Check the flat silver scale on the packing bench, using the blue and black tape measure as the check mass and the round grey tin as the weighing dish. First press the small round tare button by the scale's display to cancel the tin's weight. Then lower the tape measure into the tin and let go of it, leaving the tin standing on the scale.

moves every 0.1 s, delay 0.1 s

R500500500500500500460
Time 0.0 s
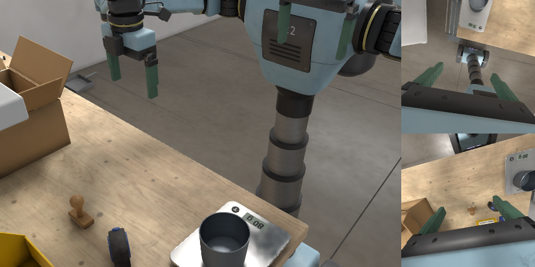C535 R466593427500600500575500433110e448566494 L553567417500600500425500567110e599545368

R505503497500504500460
R513509494500510500460e502494496
R522516490500514500460e503488495
R529521486500516500460e506485489
R534525484500517500460e509491482
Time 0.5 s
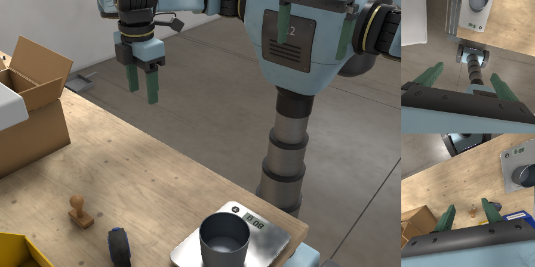C535 R476600422500600501558501419040e450562491 L553566417500600500425500567110e599545368

R536527482500517500460e511500478
R537527482499518500467
R537527482499519500500
R537526482500519499500
R537528481500519499500
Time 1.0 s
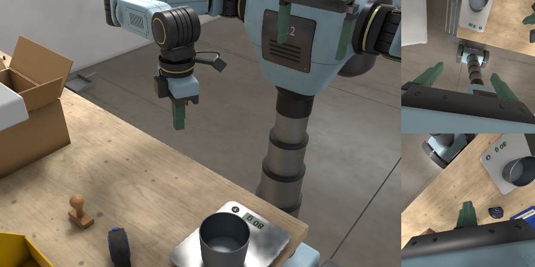C535 R496615412500600501527501404000e457565478 L553567417500600500425500567110e599546368

R537529481499520500500
R536530482499520500500
R534531483500519500500
R531533483500518500500
R527535485499517500500
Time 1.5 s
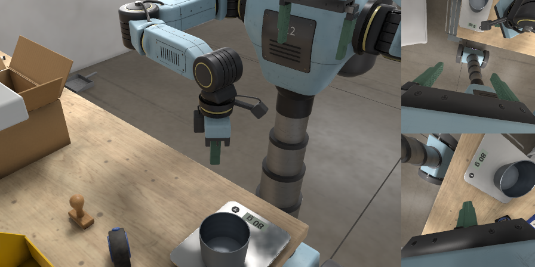C535 R512630403500600501495501400000e469574464 L553567417500600500425500567110e599546368

R523537488499517500500
R518535491499515500500
R512531495500513500500
R506525498500508500500
R503519499
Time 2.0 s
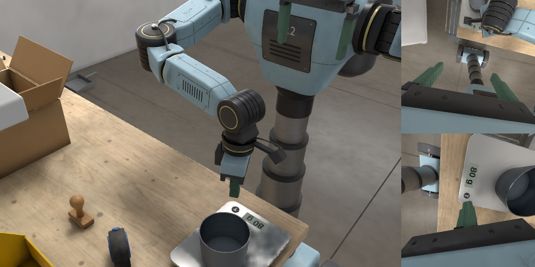C535 R521647399500600501471501404000e477583459 L553567417500600500425500567110e599546368

R501511500499501500500
hold
R500501500
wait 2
R500501501
R500504501
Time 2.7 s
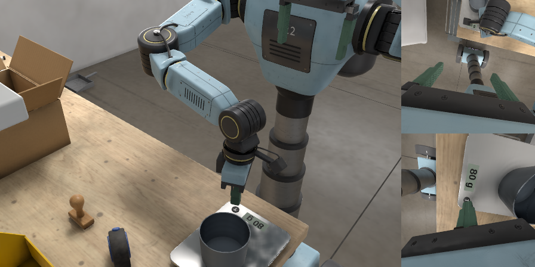C535 R521650399500600500470500405000e477585459 L553567417500600500425500567110e599546368

R501506501
R501506501
R501505501
R501505500
R501505500
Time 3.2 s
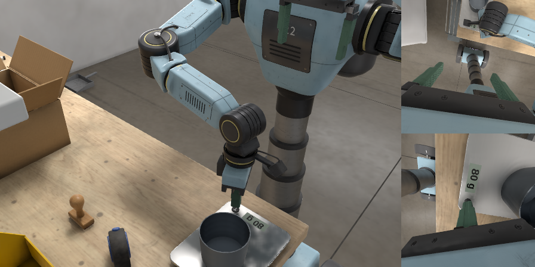C535 R522653400500600500470500405000e478587459 L553567417500600500425500567110e599546368

R501506501
R500506501
R500506501
R500505500
R500504500
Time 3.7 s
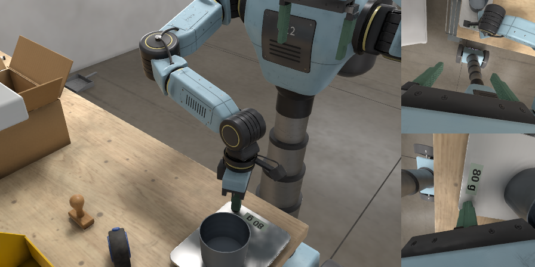C535 R522656400500600500470500405000e478588459 L553567417500600500425500567110e599546368

R500504500
R500505500
R500505500
R500500500
hold
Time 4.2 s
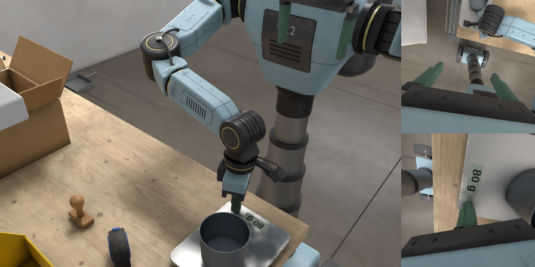C535 R522657400500600500470500405000e478589459 L553567417500600500425500567110e599546368

hold
hold
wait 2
R500493500
R499486499
R499481499
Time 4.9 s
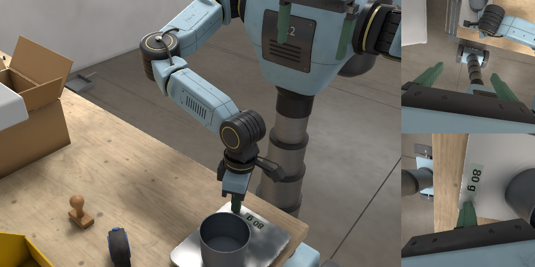C535 R522655400500600500470500405000e478587459 L553567417500600500425500567110e599546368

R500481500
R500488500
hold
hold
R494494496498505497540
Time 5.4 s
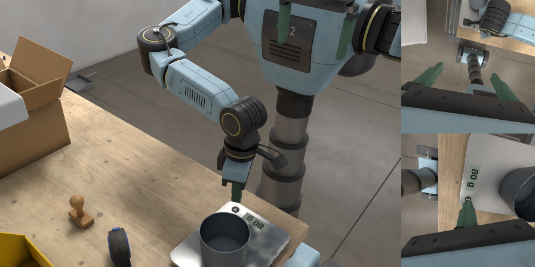C535 R522649400500600500470500405000e477584459 L553567417500600500425500567110e599546368

R487487492496511495540
R477481488495514494540
R470479485495515494540
R466478482494516494535
R464480481494516494500
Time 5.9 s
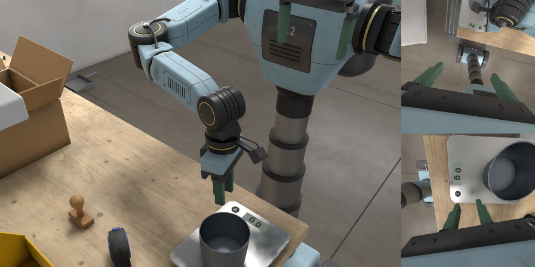C535 R511641394508599491450496414051e469582465 L553567417500600500425500567110e599546368

R461483480493516493500
R461487479493517493500
R460493479493518493500
R460497478493517493500
R458501478494517494500
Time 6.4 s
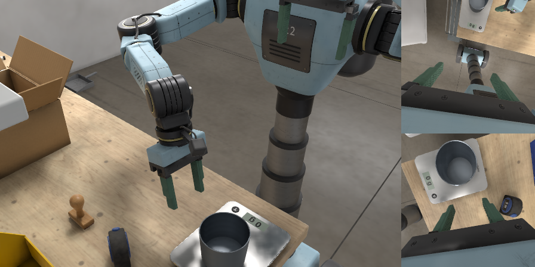C535 R490634383515596475425495434064e464582470 L553567417500600500425500567110e599546368

R457503478494516494500
R460505478493516494500
R464506479493515494500
R470508482495514495500
R476508485496512496500
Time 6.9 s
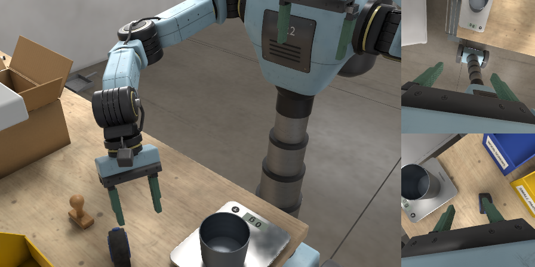C535 R468636372517590460409499459064e466585468 L553567417500600500425500567110e599546368

R483507489497507498500
R489506493
R494504497
hold
hold
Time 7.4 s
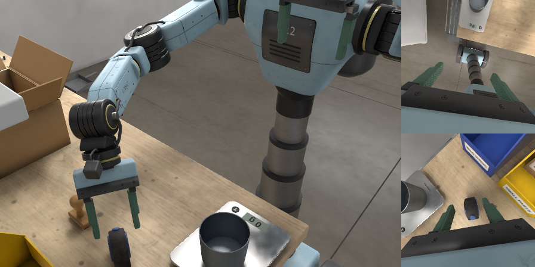C535 R462639368516588456405500467064e469586465 L553567417500600500425500567110e599546368

hold
R500511500
R500523500
R501530500
R500529499499500500488
R500525499
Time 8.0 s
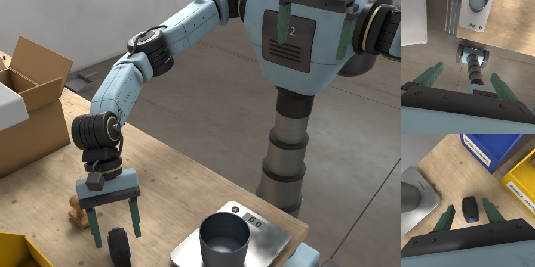C535 R462649368516588456405500467064e473591464 L553567417500600500425500567110e599546368

R499518500
R500509500
hold
R500501500
R500501500501500500460
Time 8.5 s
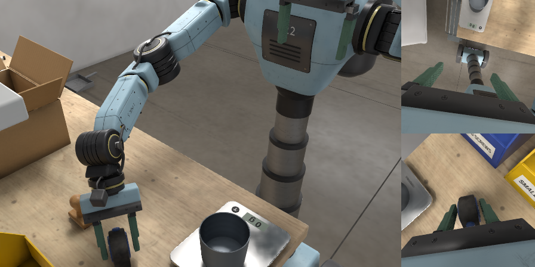C535 R462655368516588455405500467052e475593463 L553567417500600500425500567110e599546368

R500500500501500500460
R500499499500500501460
R500500500500500501465
R500500500500500500500
hold
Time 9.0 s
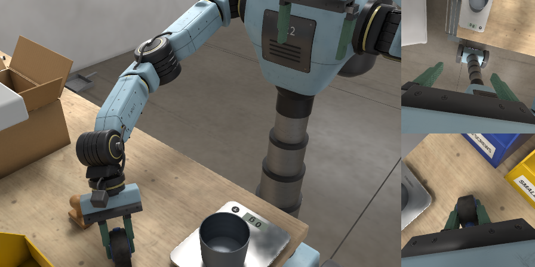C535 R462655368515588456405500467032e476593462 L553567417500600500425500567110e599546368

hold
hold
R501488500
R501475500
R504461500
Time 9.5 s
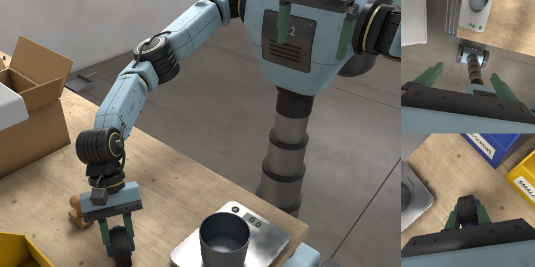C535 R462650368515588456405500468032e473591464 L553567417500600500425500567110e599546368

R509454500
R519453500
R530457500
R541467499
R547476498
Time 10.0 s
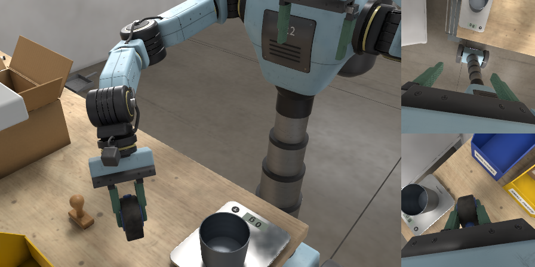C535 R474628368515588456405500468032e467581467 L553567417500600500425500567110e599546368

R552487499
R552495499
R551501499
R550502499
R544503500
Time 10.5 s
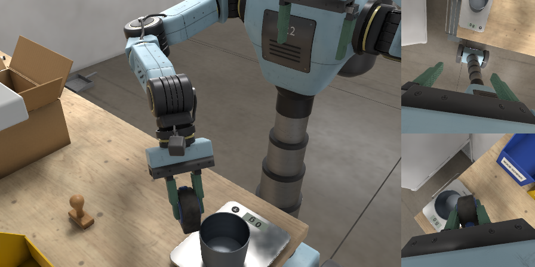C535 R502626367515588456405500468032e471580462 L553567417500600500425500567110e599546368

R537504500
R526506500
R516507500
R507504500
R502501500
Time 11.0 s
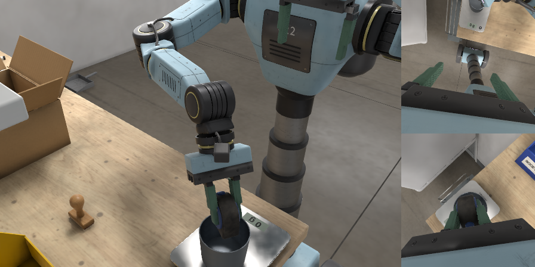C535 R514629366515588456405500467032e476581459 L553567417500600500425500567110e599546368

hold
hold
R499512500
R499525500
R499532500
R499532500
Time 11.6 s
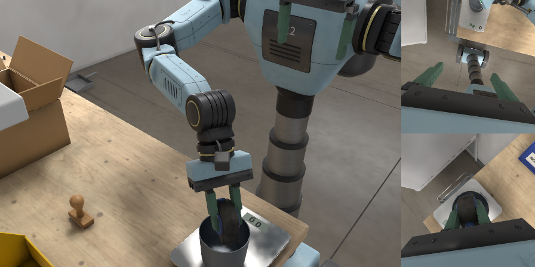C535 R514638366515588456405500467032e477586459 L553567417500600500425500567110e599546368

R500530500
R501525500
R501517501
R500510501
R500504501
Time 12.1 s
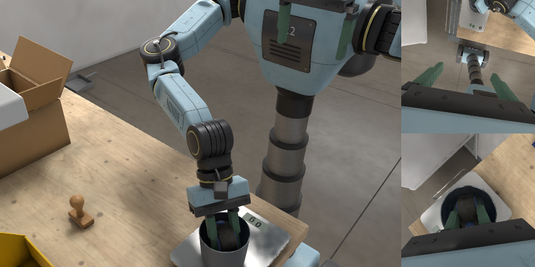C535 R514650366515588456405500467032e479592460 L553567417500600500425500567110e599546368

hold
hold
R500499500
hold
hold
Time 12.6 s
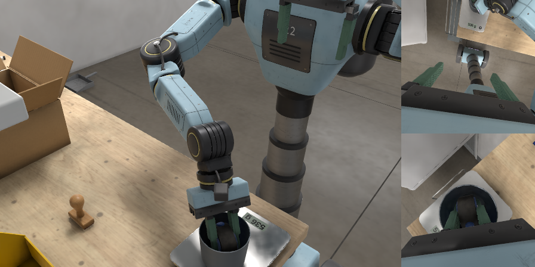C535 R514650366515588456405500467032e479592460 L553567417500600500425500567110e599546368

hold
R500500500500500500515
R500500500500500500513
hold
hold
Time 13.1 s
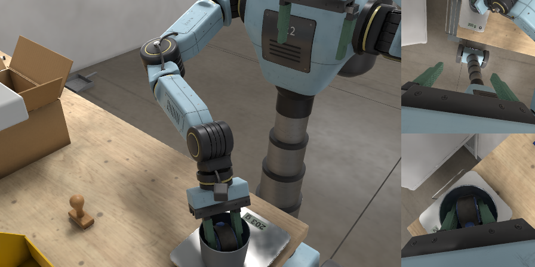C535 R514650366515588456405500467045e479592460 L553567417500600500425500567110e599546368

hold
R500493501
R500484501
R500471501
R500461500
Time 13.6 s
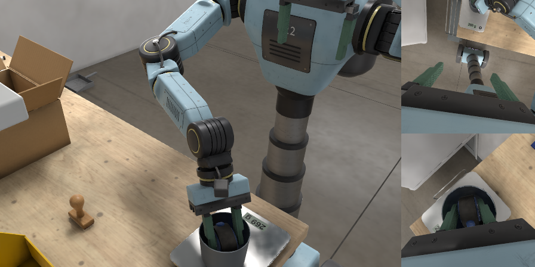C535 R514645367515588456405500467045e477589460 L553567417500600500425500567110e599546368

R500457500
R500456500
R500460500
R501464499
R502472500
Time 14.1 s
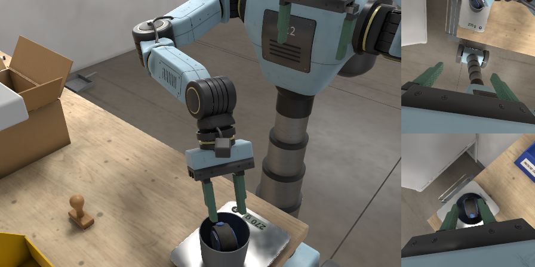C535 R514623367515588456405500467045e475577459 L553567417500600500425500567110e599546368

R501479500
R500489500
hold
hold
R500500500
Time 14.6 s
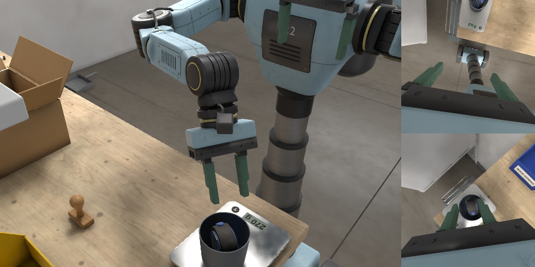C535 R514615367515588456405500467045e475574458 L553567417500600500425500567110e599546368

hold
hold
hold
hold
hold
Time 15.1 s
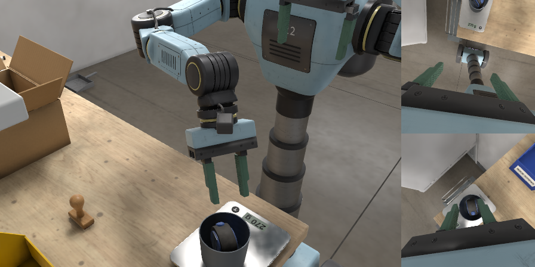C535 R514615367515588456405500467045e475574459 L553567417500600500425500567110e599546368

hold
hold
hold
hold
hold
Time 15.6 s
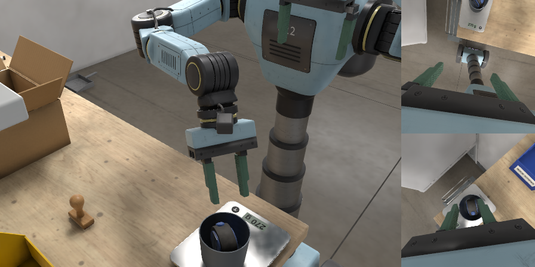C535 R514615367515588456405500467045e475574459 L553567417500600500425500567110e599546368

done
